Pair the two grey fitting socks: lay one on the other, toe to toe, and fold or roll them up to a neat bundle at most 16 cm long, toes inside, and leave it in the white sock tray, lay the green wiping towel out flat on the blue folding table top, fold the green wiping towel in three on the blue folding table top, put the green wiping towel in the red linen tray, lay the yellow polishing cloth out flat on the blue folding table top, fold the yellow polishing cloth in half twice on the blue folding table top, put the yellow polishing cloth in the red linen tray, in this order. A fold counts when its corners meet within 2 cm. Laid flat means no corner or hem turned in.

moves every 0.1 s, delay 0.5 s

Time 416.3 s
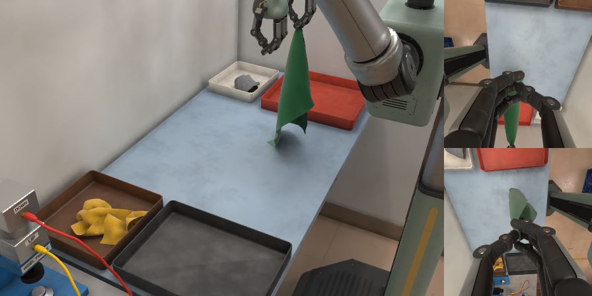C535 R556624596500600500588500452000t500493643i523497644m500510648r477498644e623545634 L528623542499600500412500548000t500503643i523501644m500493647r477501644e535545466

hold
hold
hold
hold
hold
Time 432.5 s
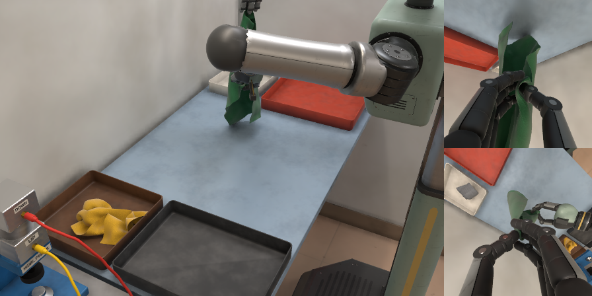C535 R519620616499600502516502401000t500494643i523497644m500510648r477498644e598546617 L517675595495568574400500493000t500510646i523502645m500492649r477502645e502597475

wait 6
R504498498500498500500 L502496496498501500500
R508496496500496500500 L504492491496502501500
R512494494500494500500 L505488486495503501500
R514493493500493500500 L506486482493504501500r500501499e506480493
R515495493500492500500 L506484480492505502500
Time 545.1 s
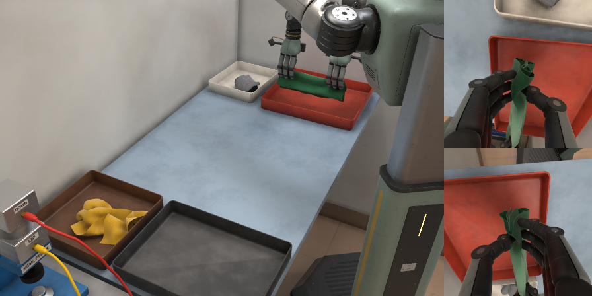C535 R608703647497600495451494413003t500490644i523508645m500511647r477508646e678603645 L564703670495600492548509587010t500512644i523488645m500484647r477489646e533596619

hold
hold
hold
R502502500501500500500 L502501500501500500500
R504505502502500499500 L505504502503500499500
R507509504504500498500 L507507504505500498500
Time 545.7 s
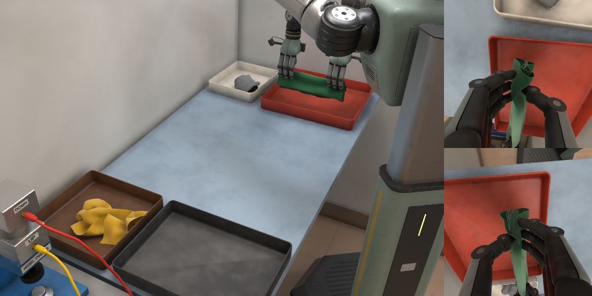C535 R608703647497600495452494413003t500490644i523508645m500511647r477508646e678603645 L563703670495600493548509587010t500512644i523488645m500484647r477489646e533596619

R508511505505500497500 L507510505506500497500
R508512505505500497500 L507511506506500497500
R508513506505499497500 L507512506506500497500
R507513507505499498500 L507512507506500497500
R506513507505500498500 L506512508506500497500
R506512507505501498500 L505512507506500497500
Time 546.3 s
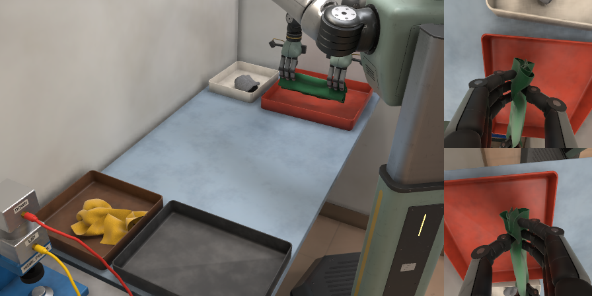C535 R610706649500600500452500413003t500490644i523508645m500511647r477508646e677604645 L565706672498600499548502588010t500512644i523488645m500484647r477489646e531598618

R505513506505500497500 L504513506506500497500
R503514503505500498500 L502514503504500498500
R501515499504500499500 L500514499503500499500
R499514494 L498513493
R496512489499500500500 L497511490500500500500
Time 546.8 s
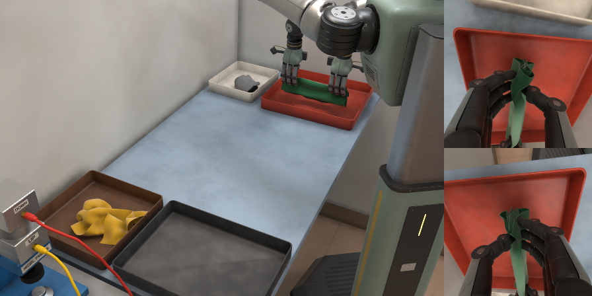C535 R613714653505599509452510413003t500490644i523508645m500511647r477508646e674607645 L569713676504599509548490587010t500512644i523488645m500484647r477489646e528603617

R495509487497500501500 L495509488498500501500
R495508487496500502500 L494508487496500502500
R494508488495500503500 L494507487495500503500
R495508489494500504500 L496507488494500504500
R498507495493500505500 L499507494492500504500
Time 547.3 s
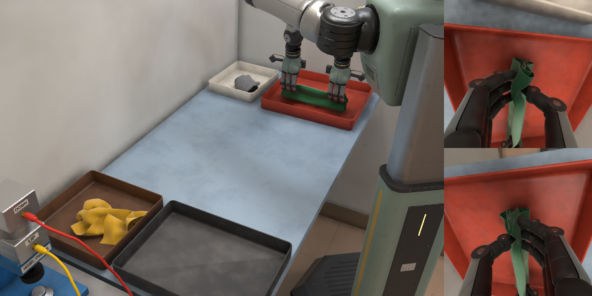C535 R612722651507599513453515413003t500490644i523508645m500511647r477508646e670613644 L568722674506599513548486587010t500512644i523488645m500484647r477489646e526608616

R502506500492500505500 L501507500491500505500
R503506503493500504500 L503506503493500504500
R504505504496500502500 L504505503496500502500
R502503502498500501500 L502502502
R501501499
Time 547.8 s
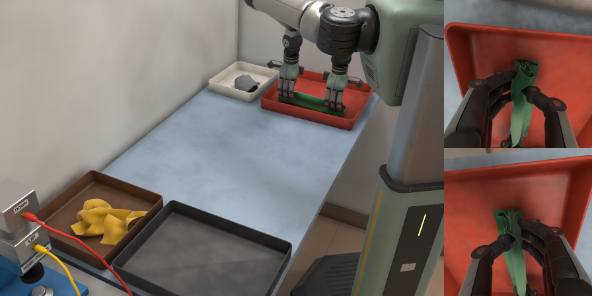C535 R609726647502600503452504412003t500490644i523508645m500511647r477508646e672617645 L565726669501600503548497587010t500512644i523488645m500484647r477489646e529610619

hold
hold
hold
hold
hold
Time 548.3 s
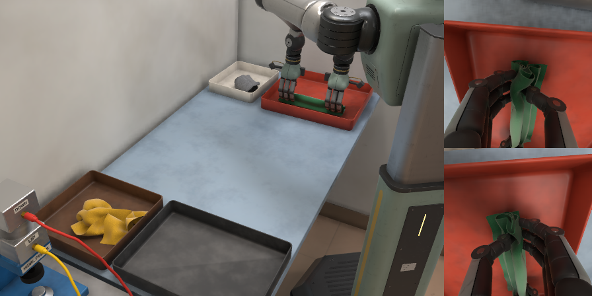C535 R610729648498600496452495412004t500490643i523509646m500512647r477508646e675620645 L566728671497600496548505587010t500512644i523488645m500484647r477489646e536612623

L501500499
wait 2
Li500501500m500504499r500502499
hold
R502499499 L501498499499500501500
R502497500499500501500 L501495499498500501500i500501500r500501500
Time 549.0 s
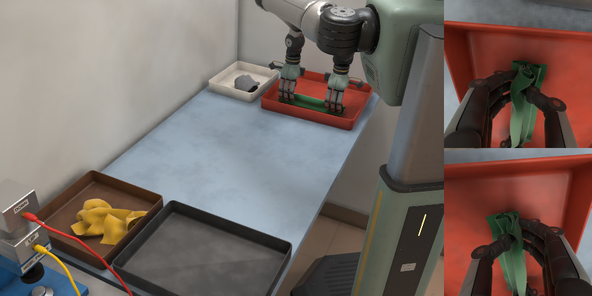C535 R610729648498600496452495412004t500490643i523509646m500512647r477508646e675620645 L566728671497600496548505587009t500511643i523488645m500485647r477489646e536612623

R502495501496500502500 L501493500497500502500m500504499
R502493501494500502500 L501491501495500504500e516503508
R503492503494500503500e506496502 L502492503493500504500r500501500
R504493506494501504500 L504494505493500504500e528510511
R505496508495500503500 L506496506495500503500
R506501507496500502500 L506500505497500502500
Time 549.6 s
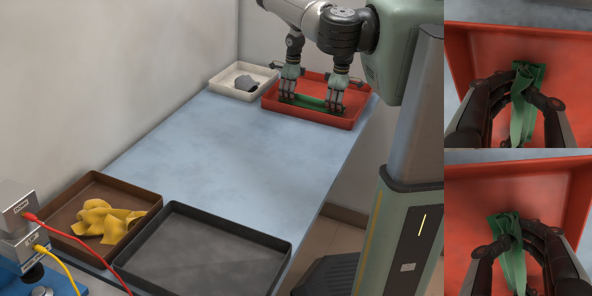C535 R610728648497600494452494412004t500490643i523509646m500512647r477508646e677619646 L566727671496600494548507587005t500510643i523489645m500487646r477490645e538612624

R505503506499500501500 L505502506t500497499r500501500
R505504505502500499500 L505504506501500500500
R504504505503500498500 L504504505503500499500
R502504504503500498500 L503503503504500498500i500501500
R502503502 L501502501m500504499
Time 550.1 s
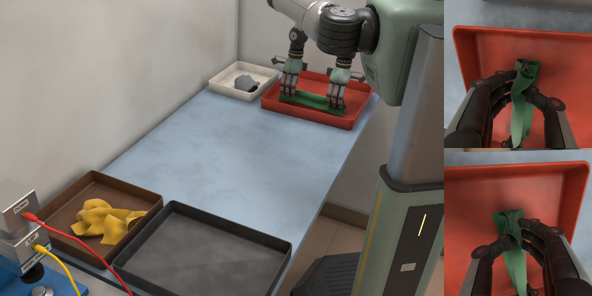C535 R612726652491598483453481414003t500490643i523509646m500512647r477508646e681619646 L568725674490598483547520586005t500510643i523490645m500488646r477491646e549615628

L500501500
hold
Lr500502499
hold
R500500498
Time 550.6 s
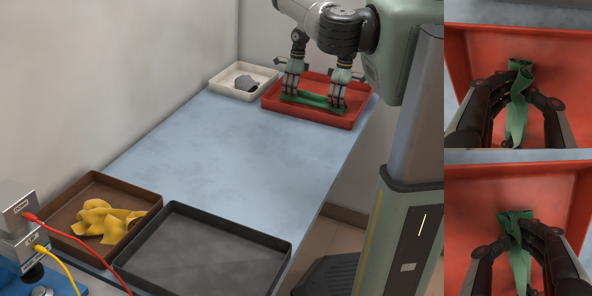C535 R613728654493599487452485413003t500490643i523509646m500512647r477508646e680619646 L569727677491599486548516586004t500509643i523490645m500488646r477491646e550616628

R500500498501500500500
R499499497 L500499498501500499500r500501500
R498498496501500499500 L499499497502500499500
R497498494503500499500 L498499495503500499500
R496498493504500498500 L497499494504500498500
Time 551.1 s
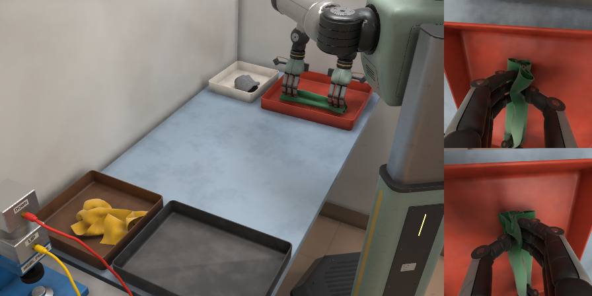C535 R613728654494599487452485413003t500490643i523509646m500512647r477508646e680619646 L569727677491599487548516586004t500509643i523490645m500488646r477491645e550617628

R496499493505500498500 L497500493505500497500
R497501493505500498500 L497501493505500497500
R498501494505500498500 L498501494504500498500
R499501495503500498500 L500501496503500498500
hold
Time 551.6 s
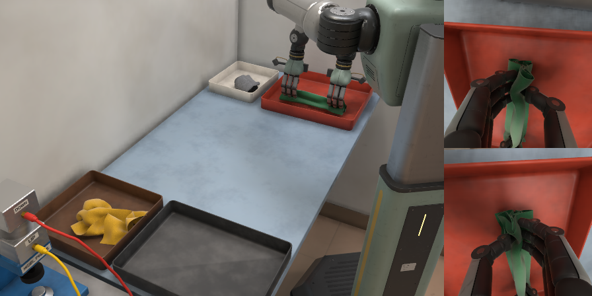C535 R612727653495599491452490413003t500490643i523509646m500512647r477508646e678619646 L568727675494599491548511587004t500509643i523490645m500488646r477491646e544615626

hold
L501499499
R501500499501500500500
L501499498501500500500
hold
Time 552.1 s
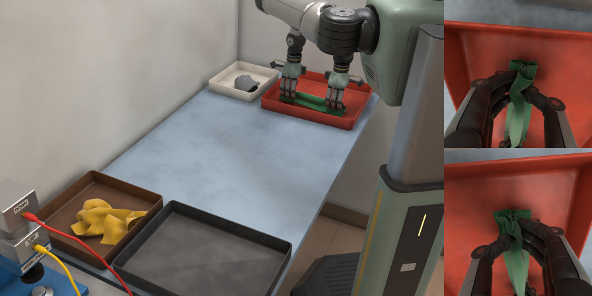C535 R611728651499600497452497412004t500490643i523509646m500512647r477508646e675618645 L567728674498600497548503587004t500509643i523490645m500488646r477491646e536615623

hold
hold
Rt500503499m500496499r500499500 Lt500498500m500503499
Rt500491502i500511502m500507501r500511502 Lt500510502i500489502m500492501r500489502
Rt500471503i500529503m500524502r500524503 Lt500529504i500471503m500475502r500471503
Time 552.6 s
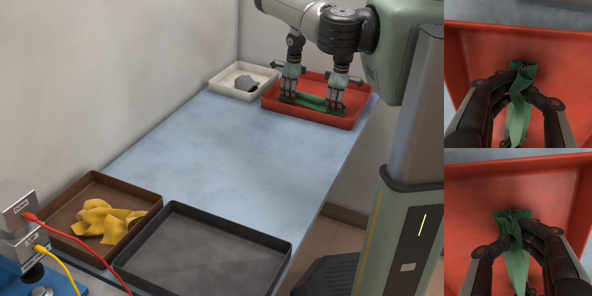C535 R611728650499600498452498412004t500490643i523509646m500512647r477508646e675618645 L567728673498600498548503587004t500509643i523490645m500488646r477491646e536615622

Rt500462502i500536502m500531501r500539501 Lt500538502i500465501m500464500r500464501
Rt500465500m500532499r500532499 Lt500535500i500474500r500473500
Ri500519498r500522498 Li500482498m500481498r500481498
Ri500510498 Li500490499m500492499
Lr500494499
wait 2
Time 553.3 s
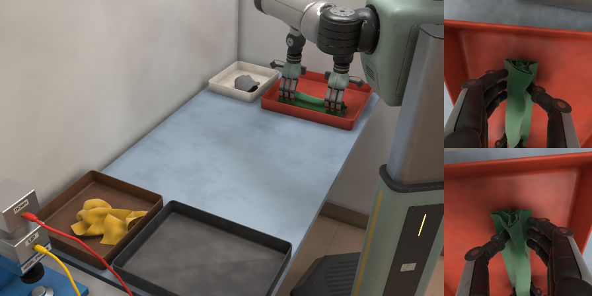C535 R611728650499600498452498412051t500465647i523536649m500534649r477535649e675618645 L567728673498600498548503587054t500535647i523463648m500463648r477464648e536615622

hold
hold
hold
hold
hold
hold
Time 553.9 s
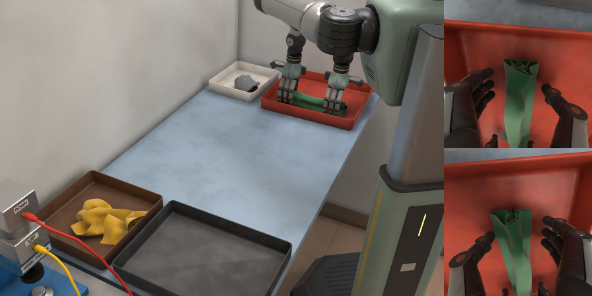C535 R611728651499600498452498412083t500449645i523550647m500550647r477550647e675618645 L567728673498600498548503587083t500551645i523450647m500451647r477451647e536615622

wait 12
R501497499499500500500 L500497499499500501500
R501494499498500501500 L499496498498500501500
R501490499496500502500 L499494497496500502500
R501489498494500503500 L498493496494500503500
R501493498494500503500 L497494495494500503500
R501497497494500503500 L496496493494500504500
R499499495493500504500 L496498491493500504500
R499500495494500504500 L497500491494500503500
R499504496496500502500 L499503494496500502500
R500508498 L499505497
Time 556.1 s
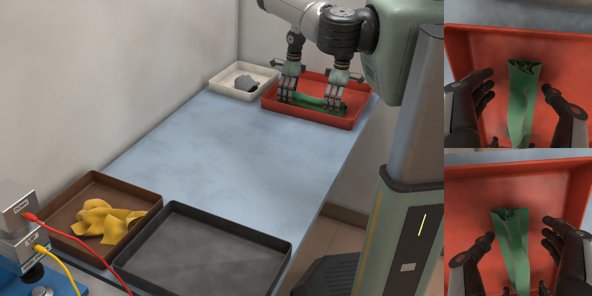C535 R610724650496600491452490413083t500449645i523550647m500550647r477550647e678617646 L566726672495599491548511587083t500551645i523450647m500451647r477451647e540614624

R500508499 L500505498
R501505499 L500503498
R501502499
L501500499
hold
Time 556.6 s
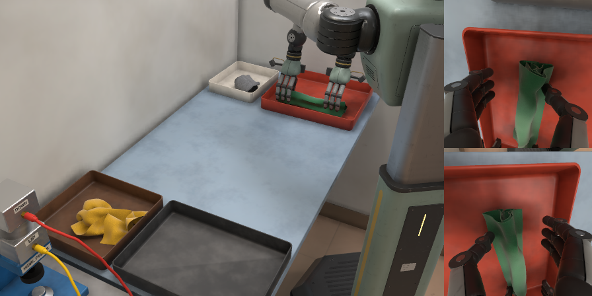C535 R610726648491598482453480414083t500449645i523550647m500550647r477550647e680620646 L564726669489598481547521586083t500551645i523450647m500451647r477451647e545615626

hold
R500500499
R500501499501500500500 L501499498501500500500
R501502499 L501500498
R501501499 L501500498
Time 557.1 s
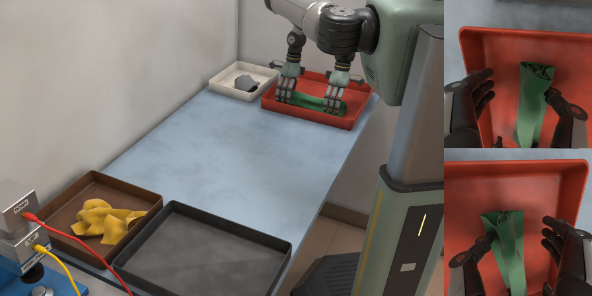C535 R610728648491598482453480414083t500449645i523550647m500550647r477550647e680621646 L564728669489598481547521586083t500551645i523450647m500451647r477451647e545616626

hold
R501500499
hold
hold
hold
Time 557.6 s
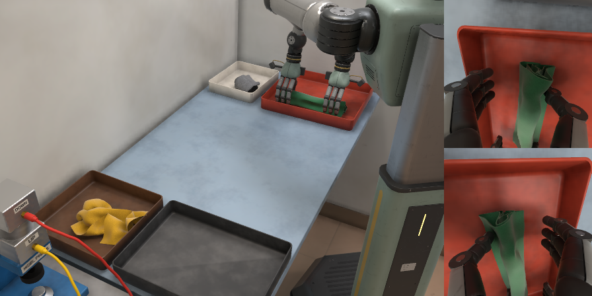C535 R610729648491598483453480414083t500449645i523550647m500550647r477550647e680622646 L564728669489598482547521586083t500551645i523450647m500451647r477451647e544616626

hold
hold
L501498498
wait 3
L501500499
R500500499
L501500498
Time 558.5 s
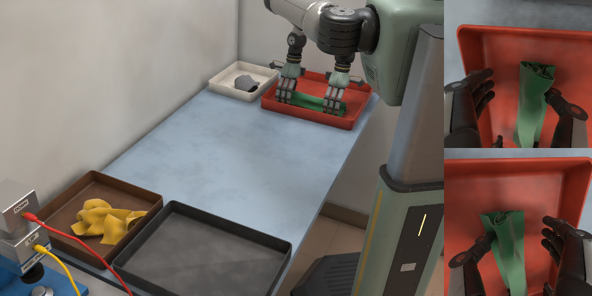C535 R610729648491598482453480414083t500449645i523550647m500550647r477550647e680622646 L564728668489598482547521586083t500551645i523450647m500451647r477451647e544616626

R501501498 L500500498
L500501499
R501500499
R501501499 L501500499
Rt500499500
hold
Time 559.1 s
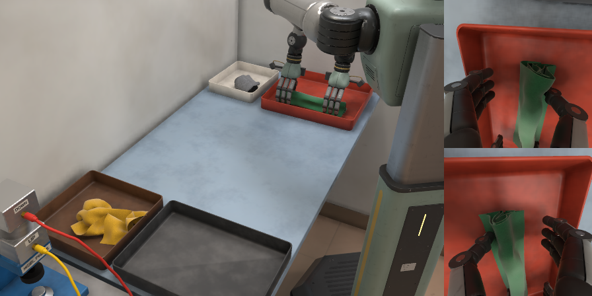C535 R609729648491598482453480414083t500449645i523550647m500550647r477550647e679622646 L564728668490598482547521586083t500551645i523450647m500451647r477451647e544616626

R501500499500500501500
hold
hold
hold
Lt500501500
L501500498
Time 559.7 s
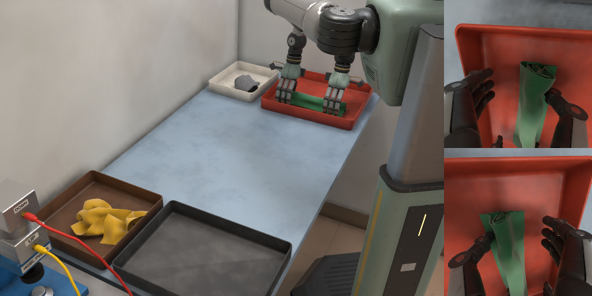C535 R610729648491598483453481414083t500449645i523550647m500550647r477550647e680622646 L564729668490598482547521586083t500551645i523450647m500451647r477451647e544616626

Rt500499500
hold
L500500499
hold
R500501499
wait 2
R501500499t500499500 L501501499t500501501
R502500501 L502500501
R503500503 L503500503
R503501504 L504501504
R503501504 L504501505t500502500
R504501504 L503501505
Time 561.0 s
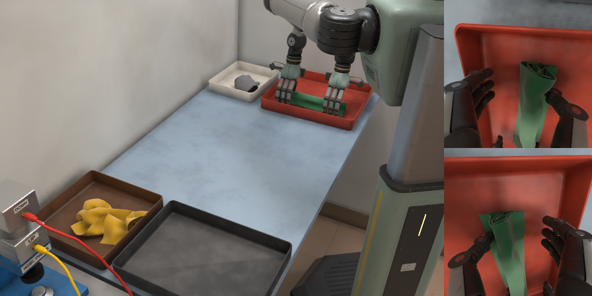C535 R609730648491598483453481414084t500448645i523550647m500550647r477550647e680622646 L564729668490598482547520586083t500552645i523450647m500451647r477451647e544617626

R504501504 L503501505
R504501504t500498500 L504502504
R504501504 L504502504t500503499
R504501505 L504501505
R504502505 L504501505t500504499
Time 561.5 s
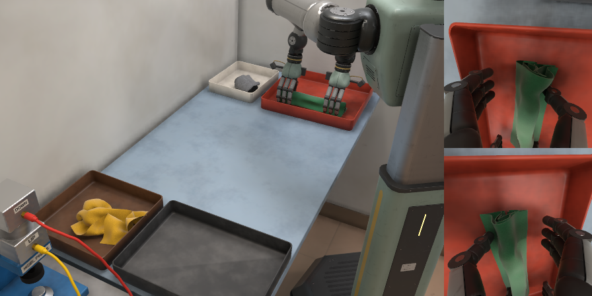C535 R611730650490598483453481414083t500449645i523550647m500550647r477550647e680622646 L566729671490598483547520586082t500551646i523450647m500451647r477451647e547617627

R504502505 L504501504
R504501504t500497500 L504502504
R504501504 L504501505
R504501504 L504501504
L502501502
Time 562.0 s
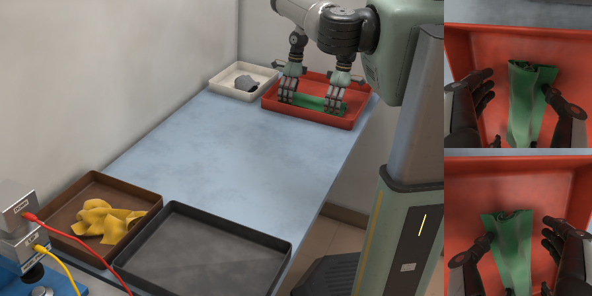C535 R612730653490598483453481414083t500449645i523550647m500550647r477550647e681622646 L567729674490598483547520586083t500551645i523450647m500451647r477451647e551618628

Rt500496500 L501501500
Lt500502501
hold
R502501500 L501501499
R503501502 L502501501
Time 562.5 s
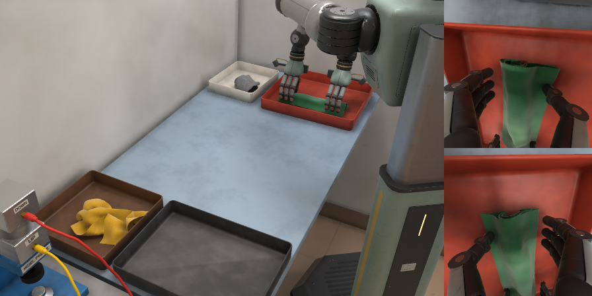C535 R613730655490598483453481414083t500449645i523550647m500550647r477550647e681622646 L569729677490598483547520586084t500552644i523450647m500451647r477451647e555619629

R504501504 L503501503
R505501505 L504501504
R505501505 L504501504
R504502505 L504502504
R504501505t500496501 L503502504
R504501505 L503501504
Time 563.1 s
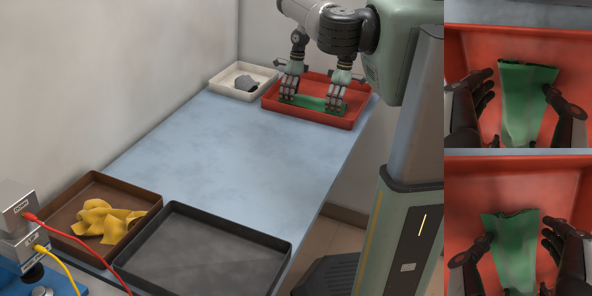C535 R613730656490598483453481414084t500448645i523550647m500550647r477550647e682622646 L569729678490598483547520586083t500552645i523450647m500451647r477451647e556620630

R504502505 L504502504
R504502505t500497500 L504502504
R504502505 L504502504t500503499
R504501505 L503501504
R505501505 L504501503
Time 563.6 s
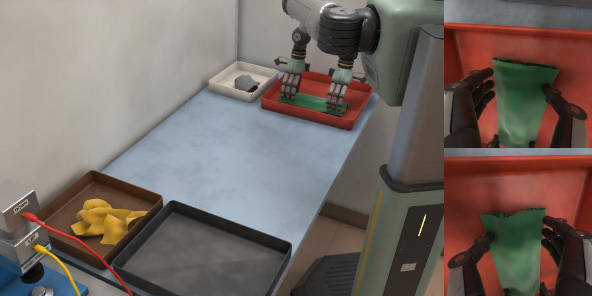C535 R615730659490598483453481414084t500448645i523550647m500550647r477550647e682622646 L571729681490598483547520586083t500552645i523450647m500451647r477451647e562622631

R505502505 L503501503
R504501505 L504501503
R504501505 L504501503t500502500
R504502505t500497499 L503501502
Rt500497499 L502501500
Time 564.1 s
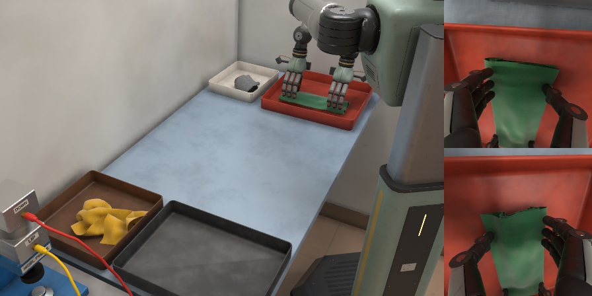C535 R617730661491598483453481414084t500448645i523550647m500550647r477550647e683621646 L573729684490598483547520586084t500552645i523450647m500451647r477451647e568624631

hold
R501501499
Lt500501501
hold
R502501500 L500501497
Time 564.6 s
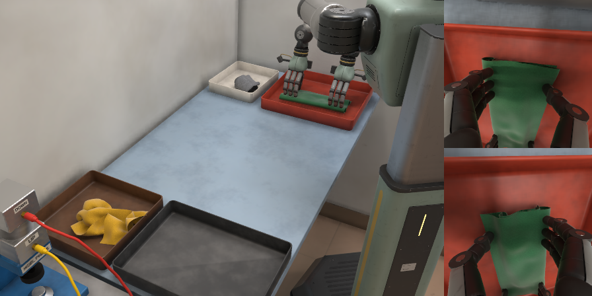C535 R618730664490598483453481414084t500448645i523550647m500550647r477550647e683621646 L574729687490598483547520586084t500552644i523450647m500451647r477451647e575627631

R502500502 L501501498500500500500
R503501503t500498500 L502501498
R503501504499500500500 L502501499500499500500
R503501504 L502501500501500500500t500502500
R504501504499500500500t500499501 L502502500
R504501504 L502501500500500500500
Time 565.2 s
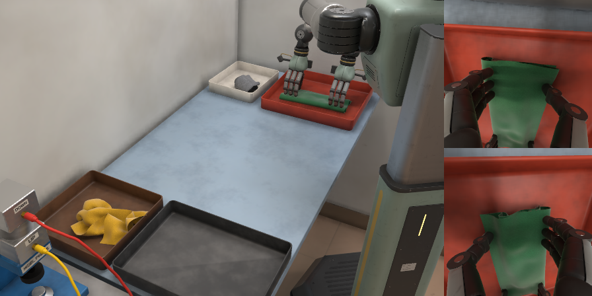C535 R619730665490598483453481414085t500447644i523550647m500550647r477550647e683621646 L575729688490598483547519586083t500551645i523450647m500451647r477451647e575627631

R503501504 L503501500501500500500
R503502504 L502501500501500499500
R503501504 L501501500
R504501504t500496500 L502501500501500500500
R504501504499500500500 L503501500501500500500t500503500
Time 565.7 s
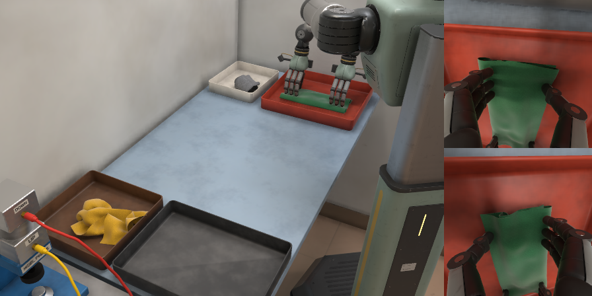C535 R620730667491598483453480414083t500449645i523550647m500550647r477550647e683621646 L576729690491598485547518586083t500551645i523450647m500451647r477451647e577628631

R503501503 L502501499
R502502502t500496500 L501500499501500500500t500503499
hold
hold
Lt500501500
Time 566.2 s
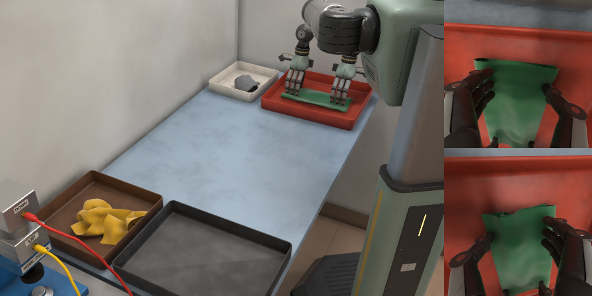C535 R621730670491598482453480414083t500449645i523550647m500550647r477550647e682621646 L577730692492599487548515587083t500551645i523450647m500451647r477451647e577629631

Rt500495500
R501499499500500500500t500495499 Lt500499500
R501498499
R501497499
R501493499499500501500
R501489499t500501500
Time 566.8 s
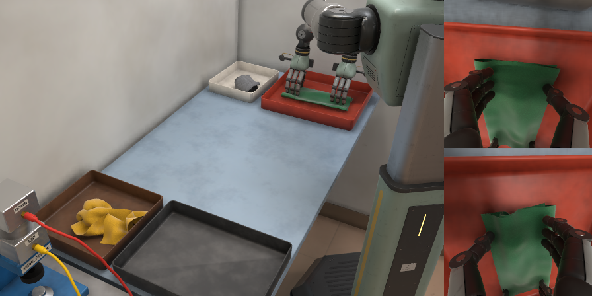C535 R622730671491598482453480414083t500449645i523550647m500550647r477550647e682621646 L577730693492599488548514587085t500553645i523450647m500451647r477451647e577629631

R503488499t500503501 Lt500499501
R504488500499500500500
R505490502t500503500
R506491503499500501500
R506494502t500501500 L500500496
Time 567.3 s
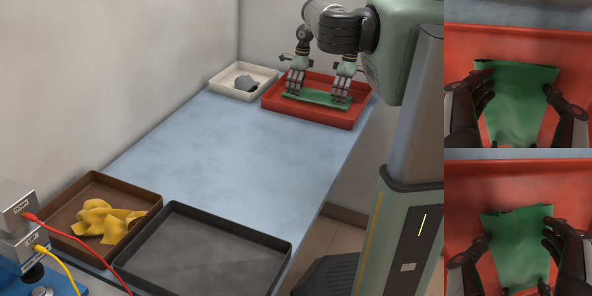C535 R622727671490598482453480414087t500445644i523550647m500550647r477550647e683620646 L577730693492599488548514587084t500552644i523450647m500451647r477451647e577629631

R505496502
hold
R501498500
R500499499
hold
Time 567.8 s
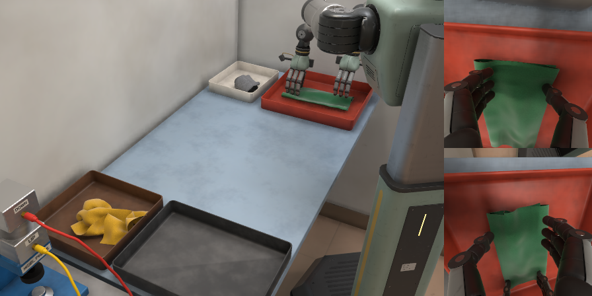C535 R624722672489598481453478414083t500448645i523550647m500550647r477550647e686617647 L577730693492599488548514587084t500552645i523450647m500451647r477451647e577629631

hold
Lt500499500
Rt500503500i500496500m500498500r500497500
R501499500t500505500i500495500m500496500r500495500
R502499501499500500500i500495500
R504500502i500495500m500496500r500495500
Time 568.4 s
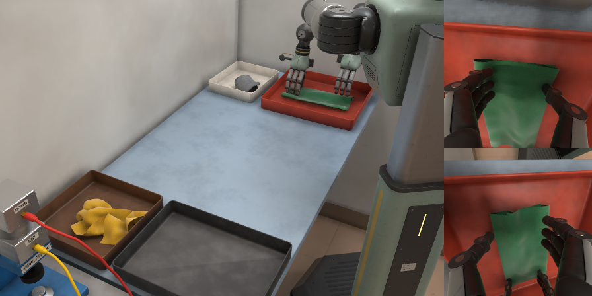C535 R625722672490598481453478414084t500448645i523550647m500550647r477550647e687616647 L577730693492599488548514587083t500552645i523450647m500451647r477451647e577629631

R504500502t500502500i500495500m500496500r500495500
R503499502500500501500t500502500i500495500m500496500r500495500
R502499502t500503500i500495500m500496500r500495500
R503500502499500500500t500503500i500495500m500496500r500495500 Lt500500499
R503500502t500504500i500495500m500495500r500495500
R503500502t500505500i500495500m500495500r500495500
R503500502500500501500t500505500i500495500m500495500r500495500
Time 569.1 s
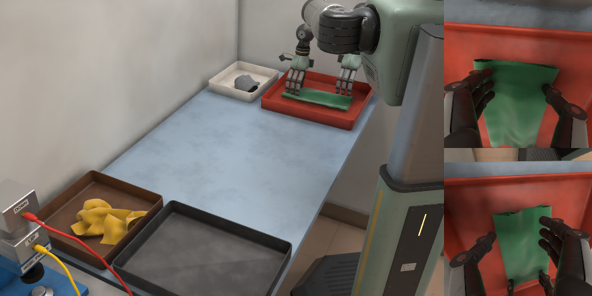C535 R626722674489597479453477415074t500453645i523543647m500544647r477543647e687617647 L577730693492599488548514587083t500551645i523450647m500451647r477451647e577629631

R504499502t500505500i500495500m500495500r500495500
R504499502499501500500t500505500i500495500m500495500r500495500 Lt500500501
R503500502t500505500i500495500m500495500r500495500
R503500501t500505500i500495500m500495500r500495500
R504499502t500505500i500495500m500494500r500495500
